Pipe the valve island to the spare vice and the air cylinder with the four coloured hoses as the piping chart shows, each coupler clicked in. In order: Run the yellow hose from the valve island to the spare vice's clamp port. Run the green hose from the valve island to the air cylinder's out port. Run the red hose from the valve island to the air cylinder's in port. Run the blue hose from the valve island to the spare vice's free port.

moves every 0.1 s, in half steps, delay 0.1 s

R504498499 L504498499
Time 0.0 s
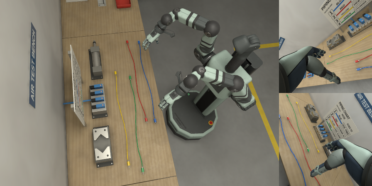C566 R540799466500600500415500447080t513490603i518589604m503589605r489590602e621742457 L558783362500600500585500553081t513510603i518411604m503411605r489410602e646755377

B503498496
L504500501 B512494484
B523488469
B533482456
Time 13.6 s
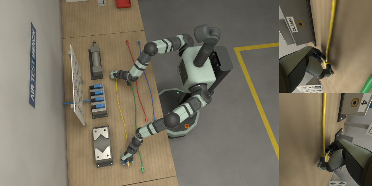C566 R479880457502572569403517485008t515524591i515553592m505537563r492534556e539791454 L505880288523572435597483516009t514476591i515446591m505463563r492466556e565789337

Rt500503500i501495500 Lt500497500i500505500
Rt500499500i500499500 Lt500502500i501505500
Rt500502498i500498498m500500499r500500499 Lt500500499i500502499m500500499
Rt501504497i501496497m500500497r500500497 L503500501t501496498i501503498m500500498r500500498
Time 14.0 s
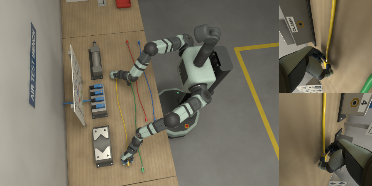C566 R479880456502572569403517485006t514524591i515551592m505537563r492534556e539791454 L505880288523572435597483516007t514476591i515450592m505463563r492466556e565789337

Rt501506497i501495497 Lt501492497i501504497m500500497
Rt501504499i501496499m500500497 Lm500500497r500500497
Rt500502500i500497500m500500497r500500498 Li501505498m500500497
Rr500500498 Lm500500497r500500498
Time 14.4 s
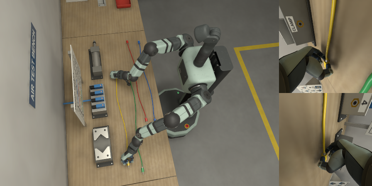C566 R479880456502572569403517485005t515525590i515550591m505537559r492534553e539791454 L505880288523572435597483516005t515475590i515450591m505463559r492466553e565789337

Rm500500497r500500498 Li501506498r500500498
Rr500501498 Lm500500497r500500498
R501496502t500503498m500500499 L503498501t501492497i501507497r500500498
R503478501500498500500t500506497i501494497 L503484503500504500500t501485493i502513493m500500498r500500498
R504454501500496500500t501510496i502491495m500501499r500501499 L501466504498508501500t503479488i504518488m500499498r500499498
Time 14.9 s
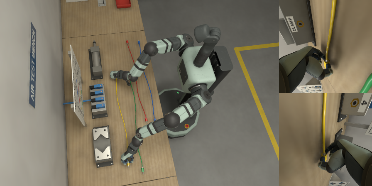C566 R478879456502572569403518485005t515525591i515550592m505537556r492535550e539791454 L505880288523572435597483516005t515475590i515450591m505463555r492466551e565789337

R508436499498492501500m500501498r500501498 L502452506498512501500t502483490i503515490r500499498
R511424496498486501500t501511496i502490495 L504448507500516500500t501488494i501511494m500499498r500499498e528470489
R518416490500478500500m500500498 L501458510500522500500t500490495i501508496
R522412484500472500500r500500499 L497470511500528500500r500499499
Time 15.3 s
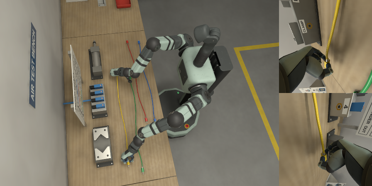C566 R479867455497573569404517478005t515526591i516549592m505538554r492536548e543779457 L505871289517572432598483507005t515474591i516451591m505462553r492465548e570782336

R525414479500468500500e539430536 L493478511500530500500i500509495
R528416476500466500500e540436540 L494480513500530500500
R526424477500464500500 L494480514500530500500
R526430477500464500500 L494480514500530500500
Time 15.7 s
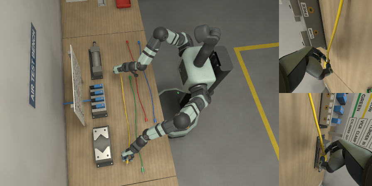C566 R484848450481572566412517456005t515526591i516549592m505537553r492536547e553763465 L503866291502572430597482485005t515474591i516450592m505462553r492464547e576777333

R526438475500464500500 L497482511500528500500
R527448472500464500500 L495484512500530500500
R524460471500464500500 L495486512500530500500
R521470468499464498500 L494488514500530500500
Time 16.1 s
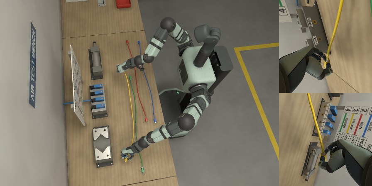C566 R489834444462572559428517433005t515526591i516549592m505537553r492536547e562753473 L501863293486572432591482463005t515474591i516450592m505462553r492464547e581775330

R519480467499464498500 L493490517500530500500
R519488467500464500500 L492492520500530500500
R521492466498464501500 L492496520500530500500
R520492464498464501500 L490498520501530502500
